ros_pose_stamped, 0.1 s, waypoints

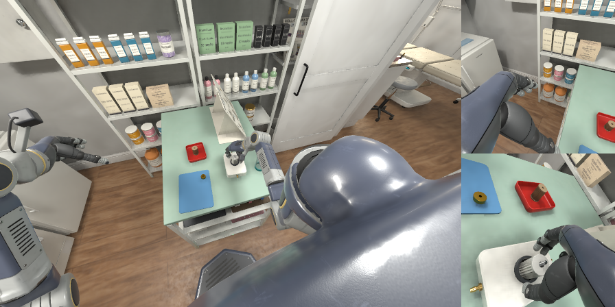R 485 -361 78, 0 0 -100, 94 33 0, 56, tips 15 11 124, 24 82 125, 7 82 125, -10 40 66, -21 39 59. L 560 113 411, 24 -54 -81, -93 -35 -4, 96, tips 15 12 123, 21 -106 124, 4 -106 125, -13 -107 122, -28 -104 102. Base. Head -36 52. Camera 95 -45 760, 50 -37 -79, -59 -81 0
right_pose: {position: {x: 0.4846, y: -0.3613, z: 0.0781}, orientation: {x: -0.577, y: -0.817, z: -0.001, w: 0.000}}
right_gripper: {position: 0.0555}
right_thumb: {thumb_x: 0.0151, thumb_y: 0.0114, thumb_z: 0.1241}
right_index: {index_x: 0.0236, index_y: 0.0821, index_z: 0.1255}
right_middle: {middle_x: 0.0066, middle_y: 0.0818, middle_z: 0.1249}
right_ring: {ring_x: -0.0099, ring_y: 0.0403, ring_z: 0.0661}
right_little: {little_x: -0.0213, little_y: 0.0387, little_z: 0.0592}
left_pose: {position: {x: 0.5596, y: 0.1131, z: 0.4111}, orientation: {x: 0.779, y: -0.546, z: 0.263, w: 0.159}}
left_gripper: {position: 0.0960}
left_thumb: {thumb_x: 0.0150, thumb_y: 0.0120, thumb_z: 0.1231}
left_index: {index_x: 0.0211, index_y: -0.1056, index_z: 0.1242}
left_middle: {middle_x: 0.0040, middle_y: -0.1062, middle_z: 0.1253}
left_ring: {ring_x: -0.0126, ring_y: -0.1069, ring_z: 0.1215}
left_little: {little_x: -0.0282, little_y: -0.1044, little_z: 0.1022}
base: {forward: 0.0000, left: 0.0000, turn_left: 0.000}
head: {pan: -0.634, tilt: 0.902}

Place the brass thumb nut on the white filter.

right_pose: {position: {x: 0.4846, y: -0.3608, z: 0.1017}, orientation: {x: -0.578, y: -0.816, z: -0.001, w: 0.000}}
right_gripper: {position: 0.0558}
right_thumb: {thumb_x: 0.0143, thumb_y: 0.0109, thumb_z: 0.1240}
right_index: {index_x: 0.0236, index_y: 0.0818, index_z: 0.1254}
right_middle: {middle_x: 0.0065, middle_y: 0.0819, middle_z: 0.1248}
right_ring: {ring_x: -0.0100, ring_y: 0.0403, ring_z: 0.0656}
right_little: {little_x: -0.0209, little_y: 0.0387, little_z: 0.0592}
left_pose: {position: {x: 0.5596, y: 0.1135, z: 0.4110}, orientation: {x: 0.779, y: -0.546, z: 0.263, w: 0.159}}
base: {forward: -0.0001, left: 0.0003, turn_left: 0.000}
head: {pan: -0.633, tilt: 0.884}
